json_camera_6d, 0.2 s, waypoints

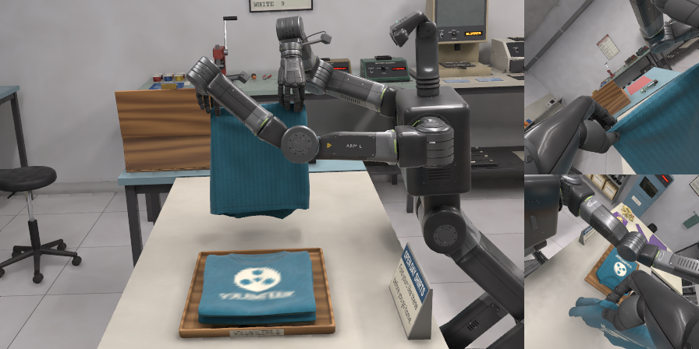R 103 -195 1880, 4 87 49, 1 49 -87, 3, tips 16 32 125, 21 50 126, 8 50 126, -13 49 122, -28 49 109. L -127 -185 1884, 4 73 68, 2 68 -73, 3, tips 16 -37 125, 20 -56 127, 3 -55 126, -13 -47 122, -28 -49 109. Base. Camera 783, -4 -95 -30
{"right": {"position": [0.103, -0.195, 1.880], "rotation": [0.999, -0.036, -0.014, 0.005, 0.493, -0.870], "gripper": 0.003, "thumb": [0.016, 0.032, 0.125], "index": [0.021, 0.050, 0.126], "middle": [0.008, 0.050, 0.126], "ring": [-0.013, 0.049, 0.122], "little": [-0.028, 0.049, 0.109]}, "left": {"position": [-0.127, -0.185, 1.884], "rotation": [0.999, -0.047, -0.011, 0.024, 0.684, -0.729], "gripper": 0.003, "thumb": [0.016, -0.037, 0.125], "index": [0.020, -0.056, 0.127], "middle": [0.003, -0.055, 0.126], "ring": [-0.013, -0.047, 0.122], "little": [-0.028, -0.049, 0.109]}, "base": [0.000, 0.000, 0.000]}

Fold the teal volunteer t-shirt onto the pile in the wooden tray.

{"right": {"position": [0.104, -0.195, 1.879], "rotation": [0.999, -0.035, -0.014, 0.005, 0.495, -0.869], "gripper": 0.000, "thumb": [0.020, 0.071, 0.107], "index": [0.019, 0.030, 0.116], "middle": [0.005, 0.037, 0.119], "ring": [-0.013, 0.047, 0.121], "little": [-0.028, 0.049, 0.109]}, "left": {"position": [-0.127, -0.185, 1.883], "rotation": [0.999, -0.046, -0.010, 0.024, 0.685, -0.728], "gripper": 0.000, "thumb": [0.020, -0.073, 0.107], "index": [0.019, -0.033, 0.116], "middle": [0.005, -0.043, 0.120], "ring": [-0.013, -0.048, 0.122], "little": [-0.028, -0.049, 0.109]}, "base": [0.001, 0.044, 0.000]}
